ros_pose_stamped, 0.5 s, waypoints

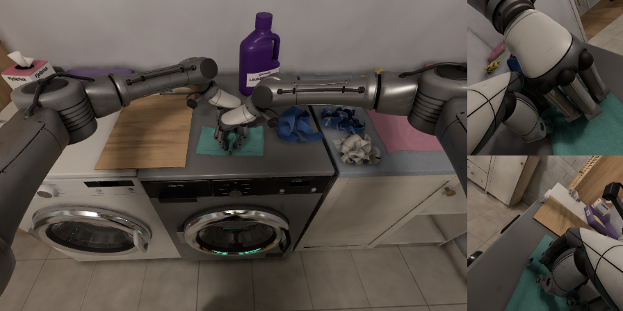R 641 7 15, 0 3 -100, 1 100 3, 13, tips 17 39 132, 25 67 134, 6 69 135, -11 66 131. L 721 6 15, 1 -4 -100, 1 100 -4, 14, tips 17 -39 132, 25 -68 134, 6 -69 134, -11 -66 131. Base. Head 0 49. Camera 133 0 549, 66 0 -75, 0 -100 0
right_pose: {position: {x: 0.6410, y: 0.0067, z: 0.0154}, orientation: {x: 0.007, y: 1.000, z: 0.016, w: 0.000}}
right_gripper: {position: 0.0132}
right_thumb: {thumb_x: 0.0168, thumb_y: 0.0389, thumb_z: 0.1321}
right_index: {index_x: 0.0246, index_y: 0.0675, index_z: 0.1342}
right_middle: {middle_x: 0.0065, middle_y: 0.0691, middle_z: 0.1347}
right_ring: {ring_x: -0.0110, ring_y: 0.0657, ring_z: 0.1313}
left_pose: {position: {x: 0.7207, y: 0.0064, z: 0.0152}, orientation: {x: 0.003, y: 1.000, z: -0.018, w: 0.005}}
left_gripper: {position: 0.0136}
left_thumb: {thumb_x: 0.0168, thumb_y: -0.0387, thumb_z: 0.1320}
left_index: {index_x: 0.0246, index_y: -0.0678, index_z: 0.1342}
left_middle: {middle_x: 0.0064, middle_y: -0.0693, middle_z: 0.1344}
left_ring: {ring_x: -0.0111, ring_y: -0.0657, ring_z: 0.1312}
base: {forward: 0.0000, left: 0.0000, turn_left: 0.000}
head: {pan: 0.000, tilt: 0.851}

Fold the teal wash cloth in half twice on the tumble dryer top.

right_pose: {position: {x: 0.6410, y: 0.0057, z: 0.0102}, orientation: {x: 0.007, y: 1.000, z: 0.025, w: 0.001}}
right_gripper: {position: 0.0000}
right_thumb: {thumb_x: 0.0173, thumb_y: 0.0516, thumb_z: 0.1283}
right_index: {index_x: 0.0235, index_y: 0.0595, index_z: 0.1323}
right_middle: {middle_x: 0.0065, middle_y: 0.0644, middle_z: 0.1334}
right_ring: {ring_x: -0.0110, ring_y: 0.0643, ring_z: 0.1312}
left_pose: {position: {x: 0.7206, y: 0.0069, z: 0.0098}, orientation: {x: 0.003, y: 1.000, z: -0.029, w: 0.001}}
left_gripper: {position: 0.0000}
left_thumb: {thumb_x: 0.0170, thumb_y: -0.0513, thumb_z: 0.1286}
left_index: {index_x: 0.0234, index_y: -0.0596, index_z: 0.1322}
left_middle: {middle_x: 0.0064, middle_y: -0.0643, middle_z: 0.1332}
left_ring: {ring_x: -0.0111, ring_y: -0.0642, ring_z: 0.1312}
